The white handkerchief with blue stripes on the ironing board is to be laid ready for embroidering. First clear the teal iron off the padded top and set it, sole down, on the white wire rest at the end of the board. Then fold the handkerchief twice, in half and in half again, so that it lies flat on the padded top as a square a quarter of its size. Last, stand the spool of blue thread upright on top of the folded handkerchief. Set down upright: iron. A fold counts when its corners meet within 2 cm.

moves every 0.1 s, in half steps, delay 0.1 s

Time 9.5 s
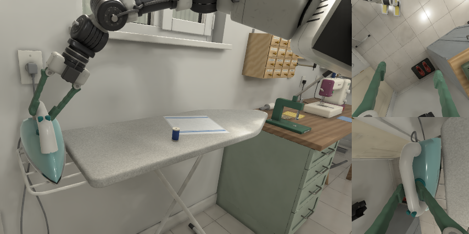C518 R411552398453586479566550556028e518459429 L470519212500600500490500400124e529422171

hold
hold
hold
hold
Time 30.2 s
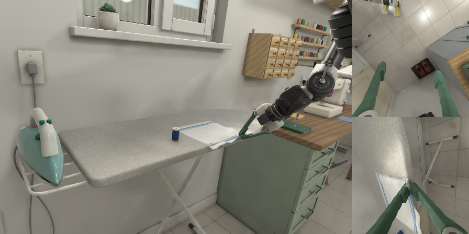C518 R576582468458576549550564442001e646459453 L470519212500600500491500400124e529422172

hold
hold
hold
R503500499
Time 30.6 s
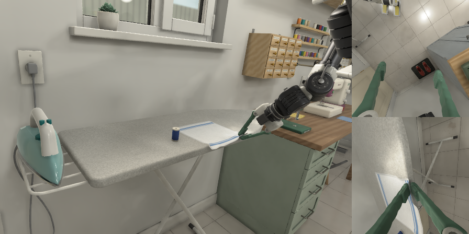C518 R576583468458577549550564442001e645459453 L470519212500600500490500400124e529422172

hold
hold
hold
hold
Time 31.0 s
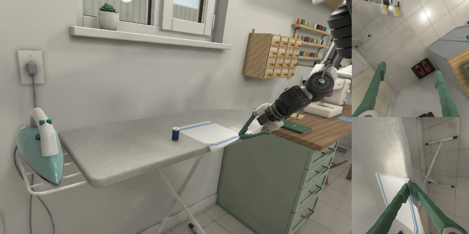C518 R576583468458577549550564442001e646459453 L470519212500600500490500400124e529422172

hold
hold
hold
hold
hold
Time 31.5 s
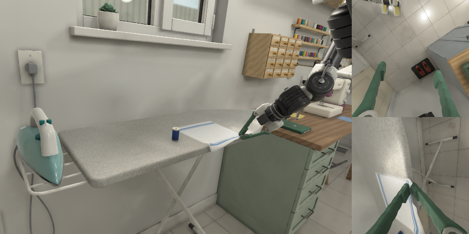C518 R576583468458577549550564442001e645459453 L470519212500600500490500400124e529422172

hold
hold
hold
hold
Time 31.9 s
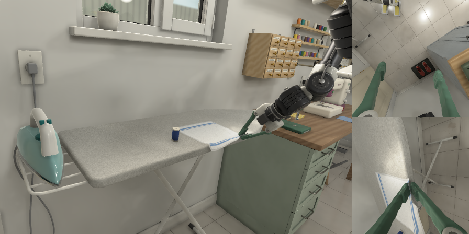C518 R576583468458577549550564442001e646459453 L470519212500600500490500400124e529422172

hold
hold
hold
hold
hold
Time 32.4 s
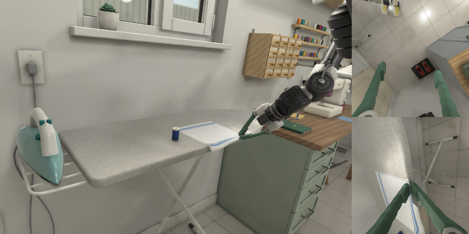C518 R576583468458577549550564442001e646459453 L470519212500600500490500400124e529422172

hold
hold
hold
hold
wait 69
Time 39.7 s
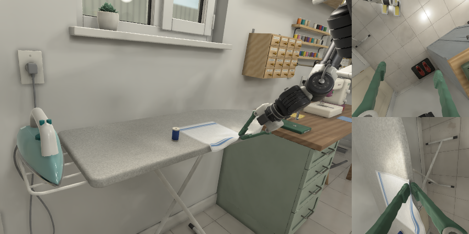C518 R576583468458577549550564442002e646459453 L470519212500600500490500400124e529422172

hold
hold
hold
hold
hold
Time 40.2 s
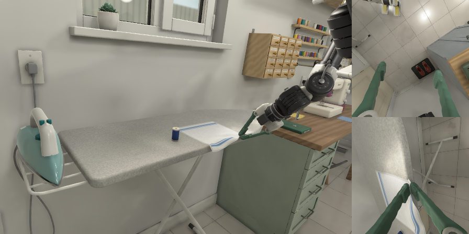C518 R576583468458577549550564442002e646459453 L470519212500600500490500400124e529422172

hold
hold
hold
hold
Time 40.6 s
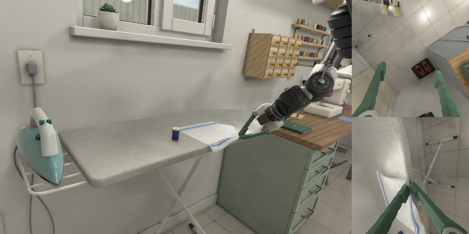C518 R576583468458577549550564442001e646459453 L470519212500600500490500400124e529422172

hold
hold
hold
hold
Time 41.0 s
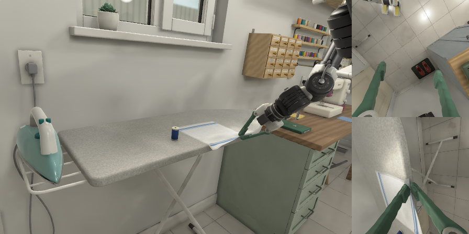C518 R576583468458577549550564442002e646459453 L470519212500600500490500400124e529422172

hold
hold
hold
hold
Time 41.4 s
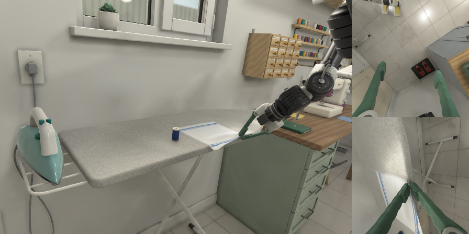C518 R576583468458577549550564442002e646459453 L470519212500600500490500400124e529422172

hold
hold
hold
hold
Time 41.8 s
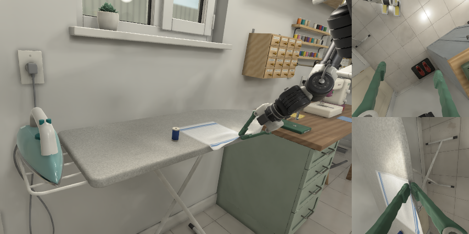C518 R576583468458577549550564442002e646459453 L470519212500600500490500400124e529422172

hold
hold
hold
hold
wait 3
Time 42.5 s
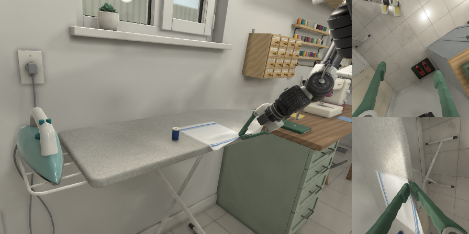C518 R576583468458577549550564442001e646459453 L470519212500600500490500400124e529422172

hold
hold
hold
R500496500494500494500
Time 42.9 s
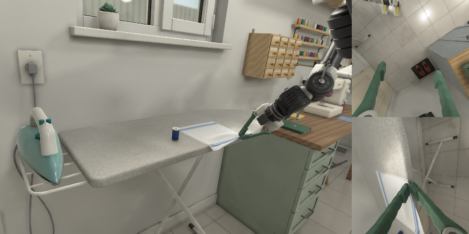C518 R576583468458577549550564442001e646459453 L470519212500600500490500400124e529422172

R497492501487500490500
R497490501483500485500
R497488501481502484500
R499488502480502483500
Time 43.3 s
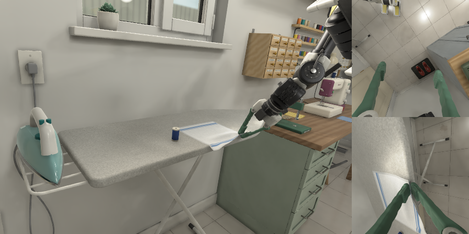C518 R575581468464584542554555437001e640450454 L470519212500600500490500400124e529422172

R499486502479500481500
R498484503477500480500
R495482504474502478500
R494480506472502477500
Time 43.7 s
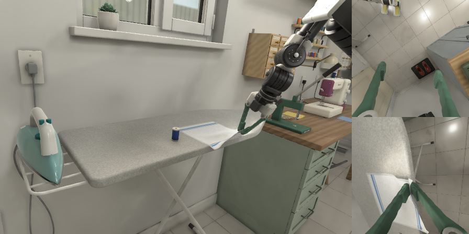C518 R575578469476593527560536429001e630438453 L470519212500600500491500400124e529422172

R490474513473502475500
R483470520474504478500
R481470524475506479500
R476470530478504482500
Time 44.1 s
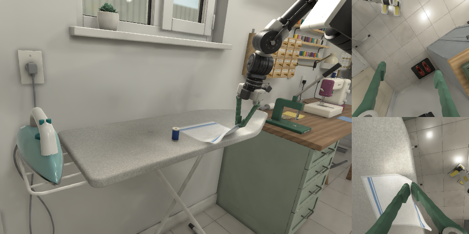C518 R572572472493599508562511422001e621433454 L470519212500600500490500400124e529422172

R471476534480504483500
R469482537485504486500
R469488537487504490500
R467492541487504490500
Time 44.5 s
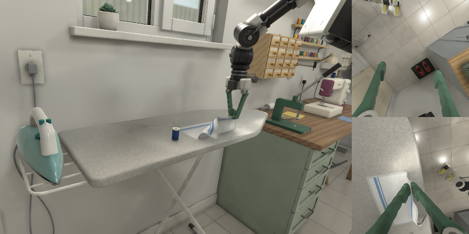C518 R567567479504600496560494420001e611435458 L470519212500600500490500400124e529422172

R469500542489504491500
R470510540491502492500
R472518539494500494500
R472524539496500495500
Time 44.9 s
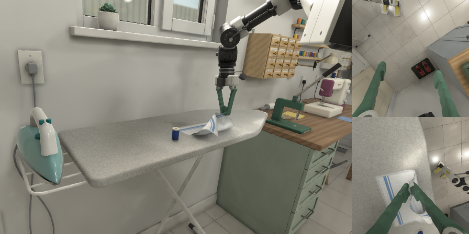C518 R560568488510598486557482420001e601443463 L470519212500600500490500400124e529422172

R472526539497500498500
R473530538498500499500
R474534536503500502500e477546512
R475538534510500506500e499538509
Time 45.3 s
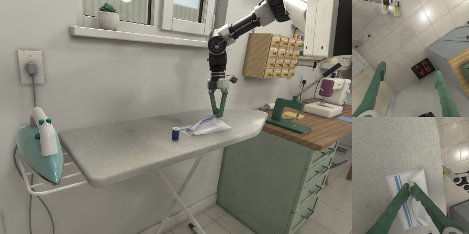C518 R554573497512598483557479420001e591454467 L470519212500600500490500400124e529422172

R478534529513500510500
R485526521513500510500
R489518515510500506500
hold
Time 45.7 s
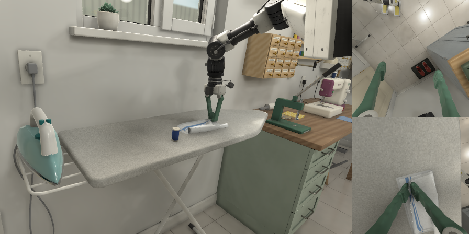C518 R551580502507599490557488419001e592460469 L470519212500600500490500400124e529422172

hold
hold
hold
hold
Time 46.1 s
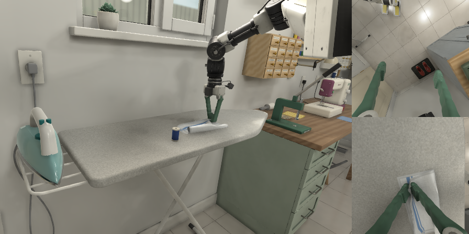C518 R550581502506599492558490419001e592461469 L470519212500600500491500400124e529422172

hold
hold
hold
hold
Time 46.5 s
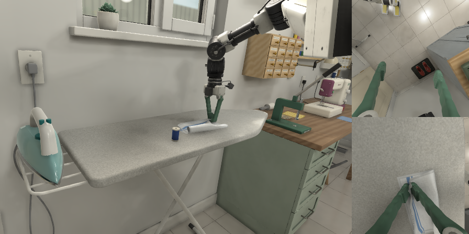C518 R550581502506599492558490419001e592461469 L470519212500600500491500400124e529422172

hold
hold
hold
hold
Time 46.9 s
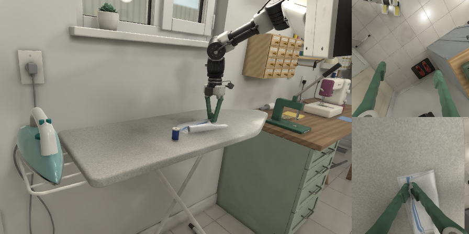C518 R550581502506599492558490419001e592461469 L470519212500600500490500400124e529422172

hold
hold
hold
hold
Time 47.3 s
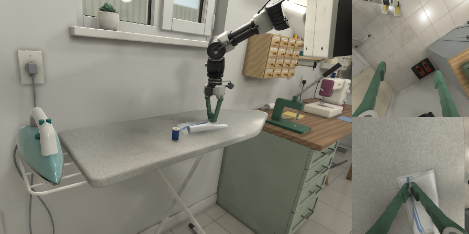C518 R550581502506599492558490419001e592461469 L470519212500600500490500400124e529422172

hold
hold
hold
hold
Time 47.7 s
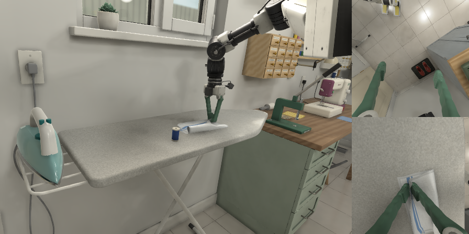C518 R550581502506599492558490419001e592461469 L470519212500600500490500400124e529422172

hold
hold
hold
hold
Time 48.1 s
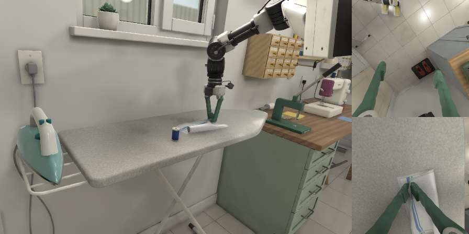C518 R550581502506599492558490419001e592461469 L470519212500600500490500400124e529422172

hold
hold
hold
hold
hold
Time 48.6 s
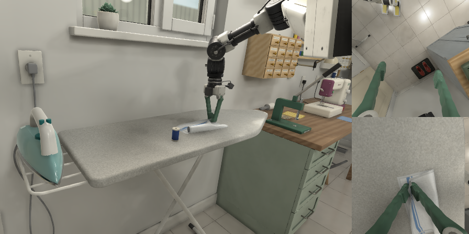C518 R550581502506599492558490419001e592461469 L470519212500600500491500400124e529422172

hold
hold
hold
hold
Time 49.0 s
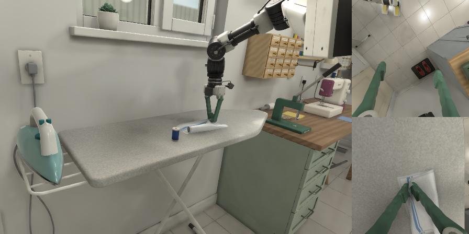C518 R550581502506599492558490419001e592461469 L470519212500600500491500400124e529422172

hold
hold
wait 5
R500500500500500500510
R498500503502500501507
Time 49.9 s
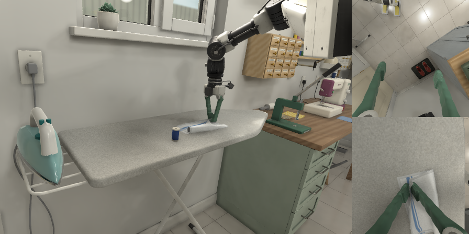C518 R550581502506599492558490419001e592461469 L470519212500600500490500400124e529422172

R496498507502500504521
R493498512504500505500
R489498515507500504526
R487498518509500505500
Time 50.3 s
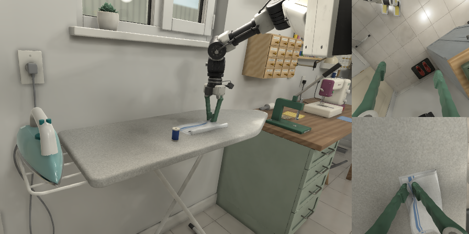C518 R549580503505600493558492419008e593460469 L470519212500600500490500400124e529422172

R484496519509500508516
R483494520509500508500
R484490519509500505507
R489476515505500503500
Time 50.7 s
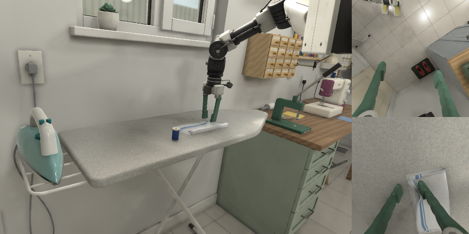C518 R546580507500600499558499419041e594459468 L470519212500600500490500400124e529422172

R492460507
R494456487
R494462466500500500495
R490474446497500498500
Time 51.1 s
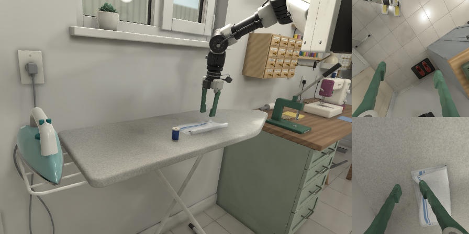C518 R544574510498600503558503419048e595454467 L470519212500600500490500400124e529422172

R489484436495500497492
R491492444
R492494458
R497498477498500499500
